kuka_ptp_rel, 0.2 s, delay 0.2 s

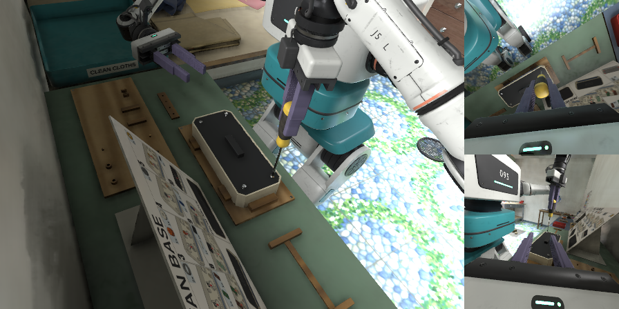R joints 74 69 -93 103 -8 69 74, 352 -123 145, -25 97 -7, 97 25 0, 44. L joints 101 47 -64 122 116 -114 -125, 322 189 212, 0 0 -100, 46 89 0, 29. Torso joints 274. Base. Camera 672 467 583, -42 -52 -74, -83 55 9

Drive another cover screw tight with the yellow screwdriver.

R: GRIP(43.8)
L: GRIP(0.3)
